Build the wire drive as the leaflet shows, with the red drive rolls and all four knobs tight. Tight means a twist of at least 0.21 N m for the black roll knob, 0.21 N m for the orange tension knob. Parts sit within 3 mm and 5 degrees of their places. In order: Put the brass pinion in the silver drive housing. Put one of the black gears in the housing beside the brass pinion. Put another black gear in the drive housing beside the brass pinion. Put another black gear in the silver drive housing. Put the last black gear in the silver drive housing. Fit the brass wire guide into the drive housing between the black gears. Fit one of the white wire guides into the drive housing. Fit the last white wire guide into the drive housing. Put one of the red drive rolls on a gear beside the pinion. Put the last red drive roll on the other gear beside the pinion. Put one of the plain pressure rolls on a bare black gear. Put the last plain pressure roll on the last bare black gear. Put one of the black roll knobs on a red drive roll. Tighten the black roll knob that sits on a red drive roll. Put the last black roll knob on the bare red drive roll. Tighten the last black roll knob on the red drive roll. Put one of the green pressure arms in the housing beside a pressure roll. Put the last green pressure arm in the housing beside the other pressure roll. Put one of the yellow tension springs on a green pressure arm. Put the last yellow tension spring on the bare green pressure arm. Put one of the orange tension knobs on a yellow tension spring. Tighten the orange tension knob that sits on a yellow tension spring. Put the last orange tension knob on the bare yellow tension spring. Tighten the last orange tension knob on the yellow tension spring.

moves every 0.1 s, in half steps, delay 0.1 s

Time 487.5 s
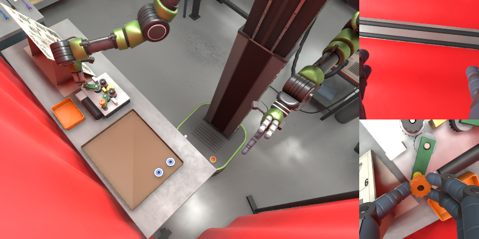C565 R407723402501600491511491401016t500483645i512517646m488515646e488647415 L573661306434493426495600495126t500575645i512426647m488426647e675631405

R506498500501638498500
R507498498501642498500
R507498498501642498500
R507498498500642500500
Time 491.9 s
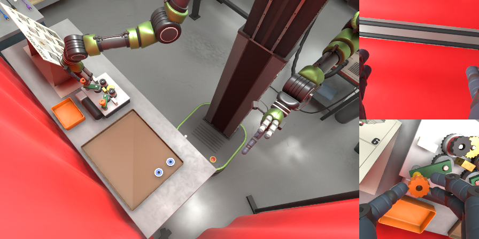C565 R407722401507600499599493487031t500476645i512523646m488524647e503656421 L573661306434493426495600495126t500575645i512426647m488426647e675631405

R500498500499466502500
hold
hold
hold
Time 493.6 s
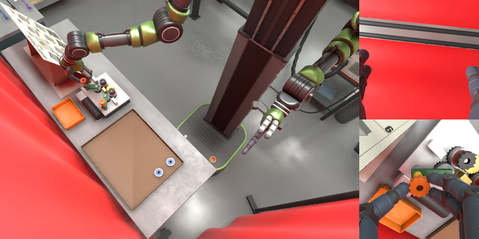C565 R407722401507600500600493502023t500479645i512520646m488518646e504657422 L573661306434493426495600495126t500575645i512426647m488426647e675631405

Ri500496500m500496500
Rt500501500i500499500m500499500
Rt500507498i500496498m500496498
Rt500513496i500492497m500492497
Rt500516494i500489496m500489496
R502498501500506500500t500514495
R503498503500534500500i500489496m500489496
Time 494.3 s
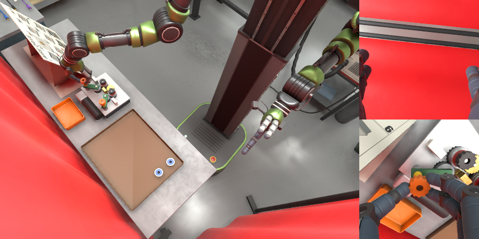C565 R407723401507600500600493502018t500481645i512517646m488515646e504657422 L573661306434493426495600495126t500575645i512426647m488426647e675631405

R503498503500570500500
R503498503500606500500
R505498504500626500500
R505498504500638500500
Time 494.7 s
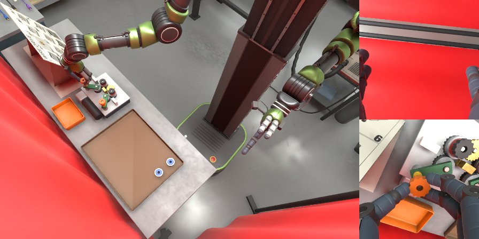C565 R407723401507600497591493460018t500481645i512517646m488515646e501655419 L573661306434493426495600495126t500575645i512426647m488426647e675631405

R505498504502640501500
R508498503503642499500
R508498503503642499500
R508498501501642498500
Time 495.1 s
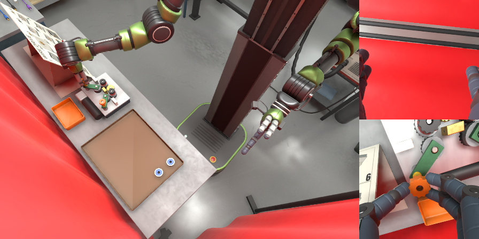C565 R407723401502600493532493405018t500481645i512517646m488515646e491649415 L573661306434493426495600495126t500575645i512426647m488426647e675631405

R508498501501640498500
R509498499501640498500
R509498499501640498500
R508498496499640497500
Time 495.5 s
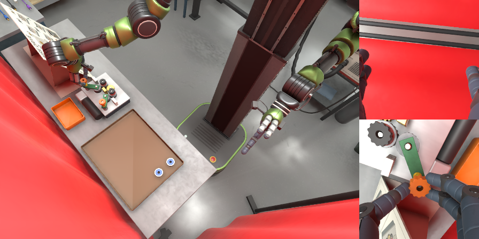C565 R407723401496600494451493413018t500481645i512517646m488515646e479640413 L573661306434493426495600495126t500575645i512426647m488426647e675631405

R508498496498640499500
R508498496498642499500
R506498496498642499500
R504498495498642499500
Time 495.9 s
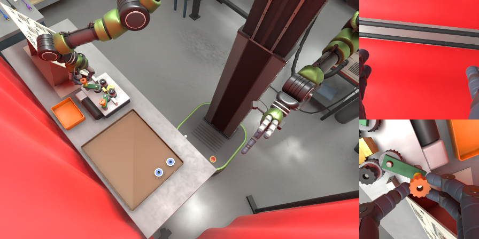C565 R407723401492600499403493479018t500481645i512517646m488515646e474636417 L573661306433493426495600495126t500575645i512426647m488426647e675631405

R504498495498640499500
R502498494497640501500
R502498494497638501500
R502498494497628501500
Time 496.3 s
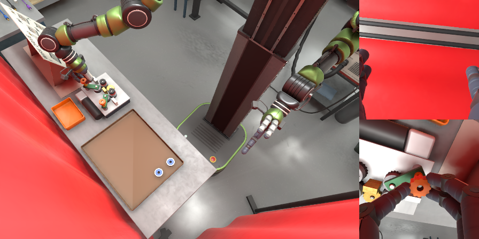C565 R408723401495600506419493558018t500482644i512517646m488515646e479642422 L573661306434493426495600495126t500575645i512426647m488426647e675631405

R499498496497610501500
R501498496497572503500
hold
R501498496499512504500
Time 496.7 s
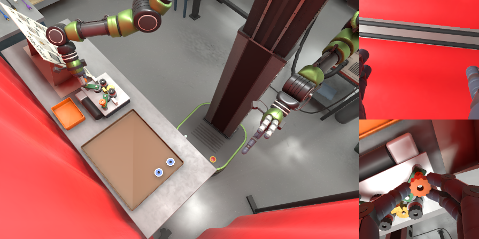C565 R408723401499600507465493593018t500482644i512518646m488515646e486647424 L573661306434493426495600495126t500575645i512426647m488426647e675631405

hold
hold
R501498498499496502500t500509497i500491497m500491497
R501498498499490502500t500503499i500497499m500497499
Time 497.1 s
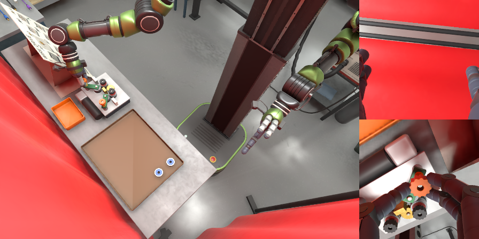C565 R408723401499600507468493594018t500482644i512518646m488516646e486647424 L573661306434493426495600495126t500575645i512426647m488426647e675631405

R501498498499488502500t500499500i500501500m500501500
R503498499499482502500t500498500i500502500m500502500
R503498499499458502500t500497500i500503500m500503500
R502498501499426502500t500496500m500503500
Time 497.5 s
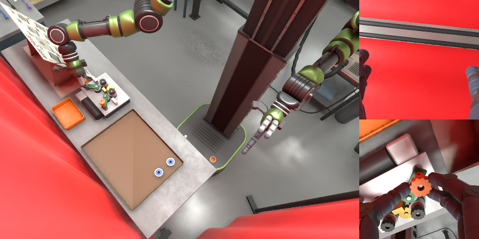C565 R408723400498600506460493591022t500480645i512521646m488518646e485646424 L573661306434493426495600495126t500575645i512426647m488426647e675631405

R500498500499394502500t500498500
R502498501500376500500
R502496501500366500500
R504496501500362500500m500502500
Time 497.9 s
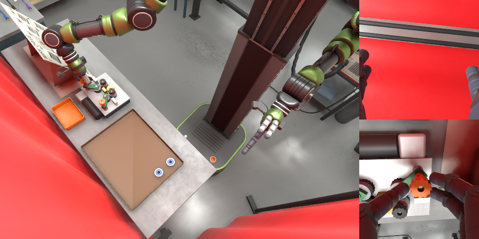C565 R408723401494600504414493551027t500478645i512522646m488520646e476639420 L573661306434493426495600495126t500575645i512426647m488426647e675631405

R503496503500362500500t500499500i500501500m500503500
R504496501500362500500t500498501
R503496503502362501500
R503496503502360501500
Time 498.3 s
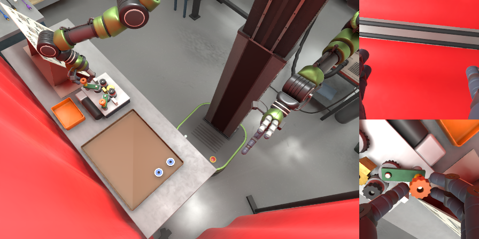C565 R407723401493600497404492472029t500477645i512523646m488523647e474636415 L573661306434493426495600495126t500575645i512426647m488426647e675631405

R501498503502360501500
R499496502502362501500
R502498501502362501500
R502498501501362503500
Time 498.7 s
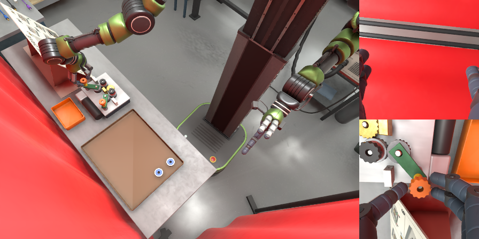C565 R407723401497600493456492410031t500476646i512523646m488523647e482642413 L573661306434493426495600495126t500575645i512426647m488426647e675631405

R500498500501360503500
R500498500501360503500
R500498500501362503500
R500498500499362502500
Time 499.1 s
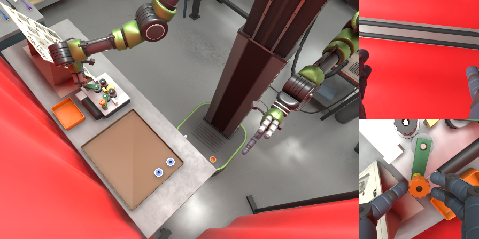C565 R407723401503600493537492407031t500476646i512523646m488523647e494651416 L573661306434493426495600495126t500575645i512426647m488426647e675631405

R501498498499362502500
R501498498499364502500
R501498498499376504500
R500498500499394504500
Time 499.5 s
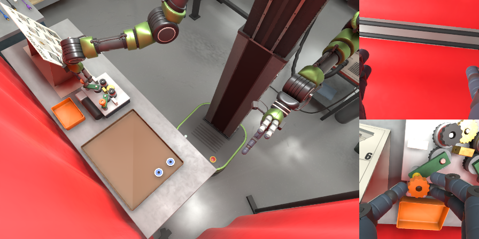C565 R407723401508600498593492463031t500476646i512523646m488523647e502655420 L573661306434493426495600495126t500575645i512426647m488426647e675631405

R498498499497432503500
R500498500497466501500
hold
R502500501500498500500
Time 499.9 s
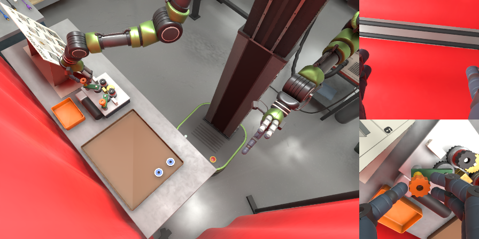C565 R407722401507600500600493502031t500476646i512523646m488523647e503656422 L573661306434493426495600495126t500575645i512426647m488426647e675631405

hold
Rt500504500i500496500m500496500
Rt500505500m500495500
Rt500505500i500496500
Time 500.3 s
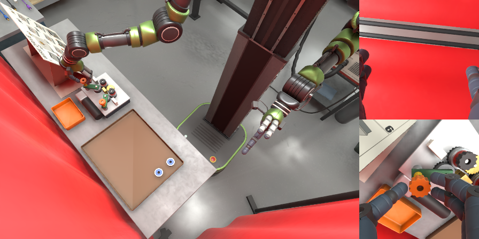C565 R407723401507600500600493502027t500477646i512522646m488522647e503656422 L573661306434493426495600495126t500575645i512426647m488426647e675631405

Rt500505500i500496500m500495500
Rt500500499i500496500m500495500
Ri500496500m500498500
Rt500505498i500498499m500498499
Rt500512497i500495498m500494498
Rt500517494i500491496m500490496
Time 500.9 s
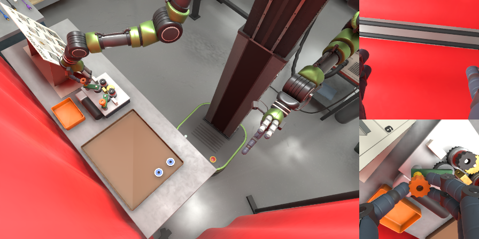C565 R407723401507600500600493502020t500481645i512517646m488517647e503656422 L573661306434493426495600495126t500575645i512426647m488426647e675631405

Rt500516494i500490496m500489496
R504496501500506500500
R504496501500534500500t500514495m500489496
R506496502500570500500
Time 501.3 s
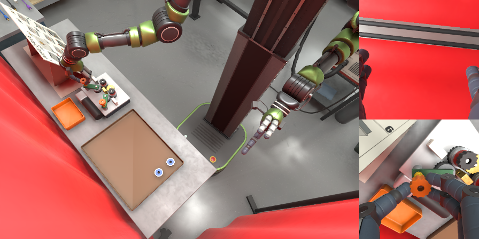C565 R406723401507600500600493497018t500482645i512517646m488517646e503656422 L573661306434493426495600495126t500575645i512426647m488426647e675631405

R506498502500606500500
R506498502500628500500
R506498502502638501500
R508496503502642501500
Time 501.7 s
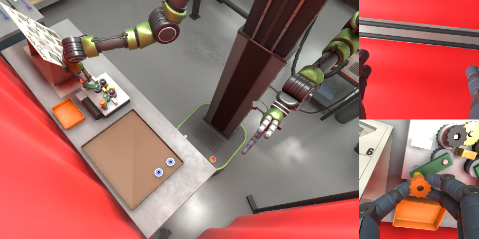C565 R406723401506600494575492435017t500482645i512517646m488516646e498654418 L573661306434493426495600495126t500575645i512426647m488426647e675631405

R508496501503642499500
R508498501503642499500
R509498499503642499500
R509496499501642498500
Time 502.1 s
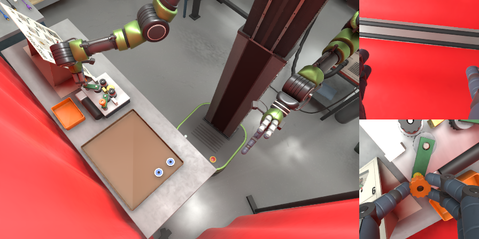C565 R407723401500600492502493400017t500482645i512517646m488516646e488647414 L573661306434493426495600495126t500575645i512426647m488426647e675631405

R507496498501642498500
R508496496501642498500
R508496496501642498500
R506496496499642497500
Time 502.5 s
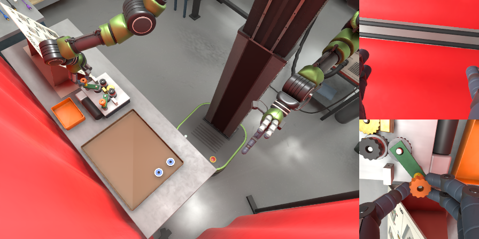C565 R407723401494600495434493425017t500482645i512517646m488516646e479640413 L573661306434493426495600495126t500575645i512426647m488426647e675631405

R506496496499642497500
R504496495498642499500
R504496495498642499500
R502496494498642499500
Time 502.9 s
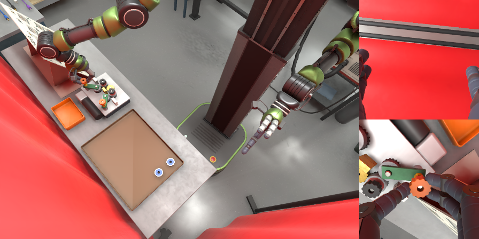C565 R408723401493600502401492510017t500482645i512517646m488516646e474637418 L573661306434493426495600495126t500575645i512426647m488426647e675631405

R502496494498642499500
R499498496497638501500
R499496496497626501500
R499496496497608501500
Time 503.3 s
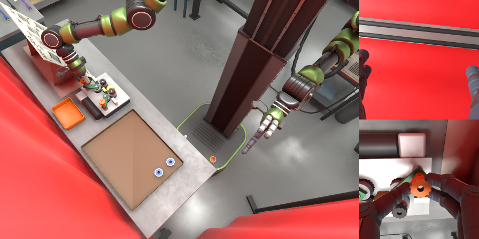C565 R408723401496600506440493580017t500482645i512517646m488516646e482644423 L573661306434493426495600495126t500575645i512426647m488426647e675631405

R501496496498570499500
R501496498499534502500
R501496498499510502500
hold
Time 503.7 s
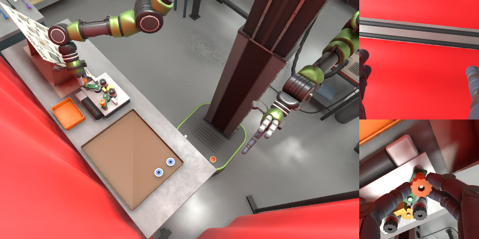C565 R407723400498600506467493594017t500483645i512518646m488517646e487648424 L573661306434493426495600495126t500575645i512426647m488426647e675631405

hold
R502496501502494501500t500509497i500491498m500491497
R502496501502490501500t500503499i500497499m500497499
R502496501502486501500t500499500i500501500m500501500
R502498501500482500500t500498500i500502500m500502500
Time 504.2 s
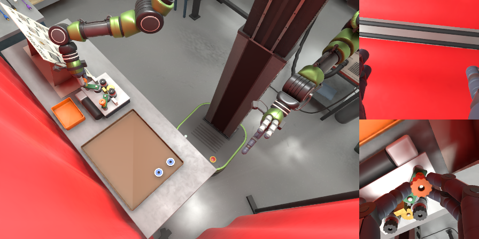C565 R407723400498600506465493594019t500482645i512518646m488518647e486647424 L573661306434493426495600495126t500575645i512426647m488426647e675631405

R502498501500456500500t500497500i500503500m500503500
R502498501500424500500t500496500i500504500m500504500
R504498501502392501500
R506500502500374500500i500501500
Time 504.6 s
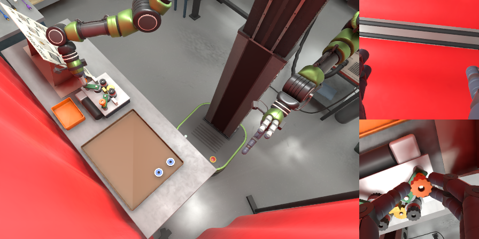C565 R407723400495600505440493580026t500479645i512522646m488522647e481643422 L573661306434493426495600495126t500575645i512426647m488426647e675631405

R506498502500366500500t500498500
R505496504501362498500t500498500
R505496504503362499500i500501500
R505496504503360499500i500501500
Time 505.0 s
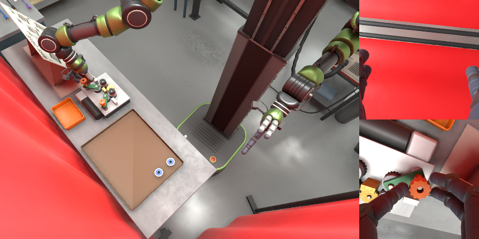C565 R407723401492600500401492513029t500476645i512523646m488523647e474636418 L573661306434493426495600495126t500575645i512426647m488426647e675631405

R503496503503362499500
R503498503503362499500
R502498501502362501500
R503498503502360501500
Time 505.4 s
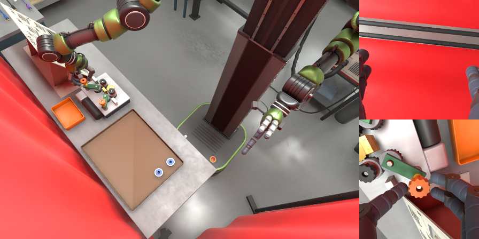C565 R407723401495600495424493436030t500476645i512524647m488523647e477638414 L573661306434493426495600495126t500575645i512426647m488426647e675631405

R502498501502360501500
R501498503502360501500
R500498500501362503500
R499498502499362502500
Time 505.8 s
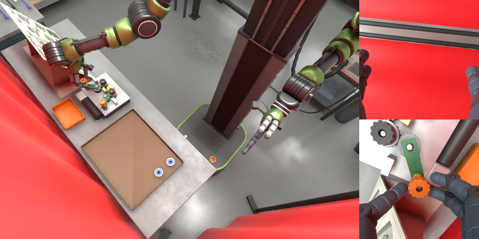C565 R407723401501600493496493400031t500476645i512524647m488523647e487647414 L573661306434493426495600495126t500575645i512426647m488426647e675631405

R500498500499362502500
R500498500499360502500
R503498499499362502500
R500498500499364502500
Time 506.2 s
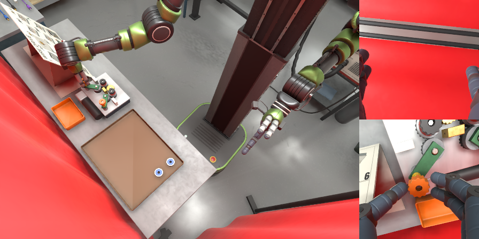C565 R407723401506600495571492430031t500476645i512524647m488523647e498654418 L573661306434493426495600495126t500575645i512426647m488426647e675631405

R500498500499376504500
R500498500499394504500
R500498500499432504500
R501500498499466502500
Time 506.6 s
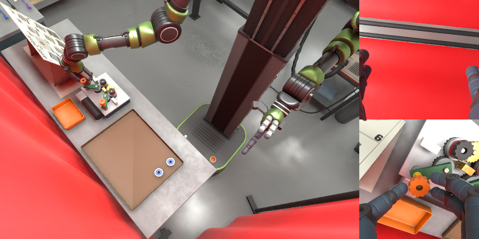C565 R407723401508600500599492493031t500476645i512524647m488523647e503656422 L573661306434493426495600495126t500575645i512426647m488426647e675631405

hold
R502500501
hold
Rt500503500i500496500m500495500
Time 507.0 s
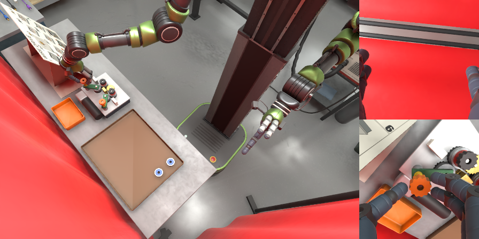C565 R406723401507600501600493502031t500476645i512524647m488523647e503656422 L573661306434493426495600495126t500575645i512426647m488426647e675631405

Rt500504500i500495500
Rt500504500i500495500m500494500
Rt500504500i500495500m500494500
Rt500504500i500495500m500494500
Rt500499500i500499500m500499500
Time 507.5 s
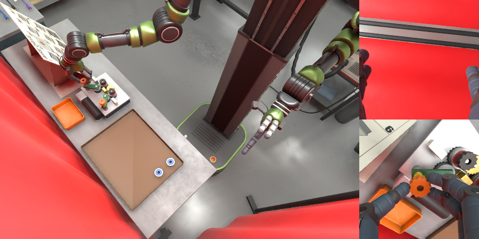C565 R407723401507600500600493502021t500480646i512519647m488516647e503656422 L573661306434493426495600495126t500575645i512426647m488426647e675631405

Rt500505498i500496498m500496498
Rt500511496i500492497m500492496
R502498501500506500500t500515494i500488496m500488495
R502498501500534500500m500489496
R504498501500570500500
R504498501500606500500i500489496
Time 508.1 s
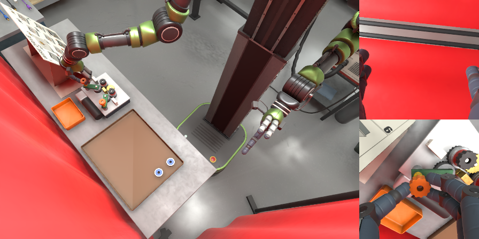C565 R407723401507600500599493492018t500482645i512518646m488515646e503656421 L573661306434493426495600495126t500575645i512426647m488426647e675631405

R506496502500626500500
R506498502500638500500t500514495
R506498502502642501500
R506496502502642501500
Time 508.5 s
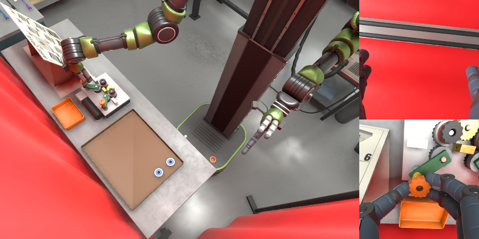C565 R407723401505600494568492427018t500481645i512517646m488515646e496652417 L573661306434493426495600495126t500575645i512426647m488426647e675631405

R506496500503642499500
R506496500501642498500
R507496498501642498500
R507498498501640498500
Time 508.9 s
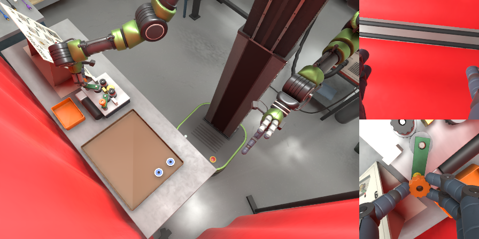C565 R407723401498600492490492401018t500481645i512517646m488515646e484644414 L573661306434493426495600495126t500575645i512426647m488426647e675631405

R507496498501640498500
R508496496499640497500
R506496496499642497500
R506496496498640499500
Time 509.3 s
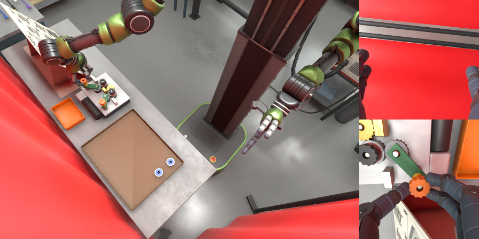C565 R407723401493600496420492441018t500481645i512517646m488515646e474636414 L573661306433493426495600495126t500575645i512426647m488426647e675631405

R506496496498640499500
R504496495498640499500
R504498495498642499500
R502498494498642499500
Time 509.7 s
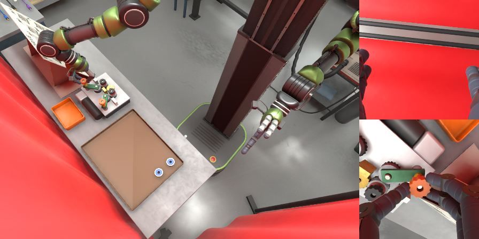C565 R407723401493600502402493520018t500482645i512517646m488515646e475638419 L573661306434493426495600495126t500575645i512426647m488426647e675631405

R502496494497638501500
R500496494497626501500
R499496496497608501500
R501496496497572501500
